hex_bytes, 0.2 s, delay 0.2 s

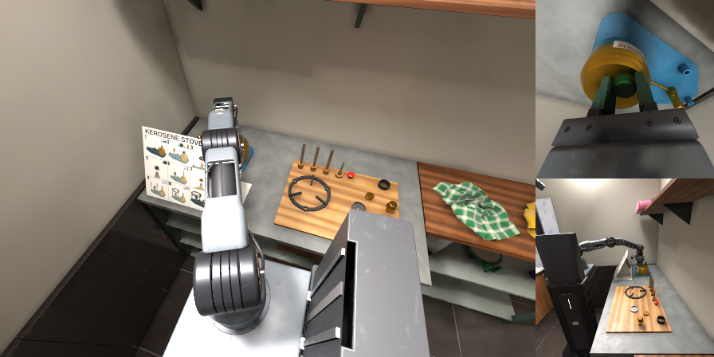R -165 704 746, 0 100 0, -94 0 -35, 33. Base. Head -75 52. Camera 835, 0 79 62, 100 0 0

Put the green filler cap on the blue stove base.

800800800800800800891800800800800800
